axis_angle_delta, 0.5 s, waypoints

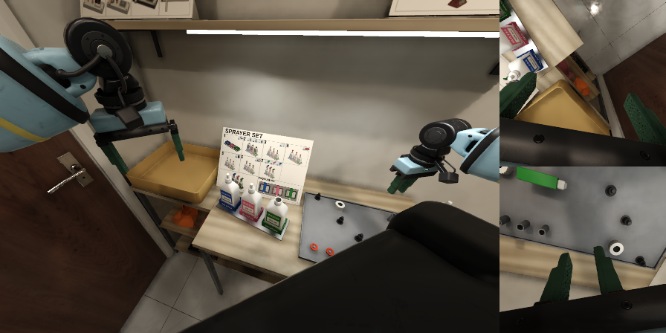R 276 -631 221, 0 1 -100, 22 98 1, 29. L 467 61 405, 0 0 -100, 0 100 0, 110. Base. Camera 110 -32 639, 71 -29 -65, -37 -93 0

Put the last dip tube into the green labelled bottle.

right position: -9.2 -18.3 -1.6; rotation: -0.97 0.21 -0.08 0.3
left position: 0.0 0.0 0.0
base: 0.0 0.0 0.0
